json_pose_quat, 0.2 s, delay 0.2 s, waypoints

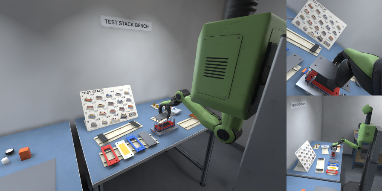R 462 -163 130, 12 0 -99, 99 -3 12, 53, tips 15 13 124, 23 81 125, 7 81 125, -10 42 56. Base. Camera -128 439 559, 77 -55 -32, -58 -82 1
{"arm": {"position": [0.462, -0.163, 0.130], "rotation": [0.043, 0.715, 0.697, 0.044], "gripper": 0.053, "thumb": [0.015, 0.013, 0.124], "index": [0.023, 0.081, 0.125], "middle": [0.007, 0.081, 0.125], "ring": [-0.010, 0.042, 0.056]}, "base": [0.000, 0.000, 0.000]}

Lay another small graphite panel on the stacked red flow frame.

{"arm": {"position": [0.463, -0.162, 0.131], "rotation": [0.042, 0.714, 0.697, 0.044], "gripper": 0.039, "thumb": [0.015, 0.028, 0.122], "index": [0.023, 0.073, 0.125], "middle": [0.006, 0.073, 0.123]}, "base": [0.000, 0.000, -0.032]}
